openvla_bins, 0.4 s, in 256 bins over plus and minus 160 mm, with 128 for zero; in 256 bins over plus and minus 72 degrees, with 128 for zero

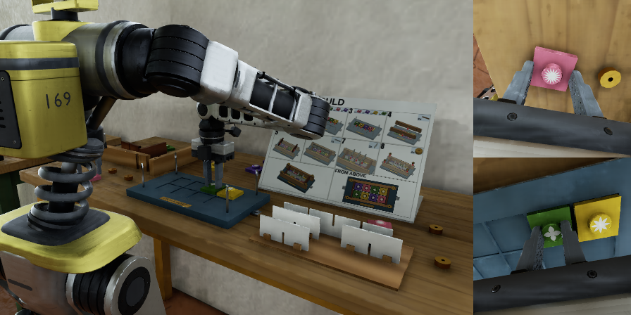R -64 70 993, 1 96 29, 83 15 -53, 24. L -463 46 1133, 0 96 29, 77 -18 61, 48. Base. Camera 1233, 0 -96 -29

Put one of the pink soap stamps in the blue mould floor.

128 128 128 128 128 128 0 128 127 127 128 128 128 0 128 128 128
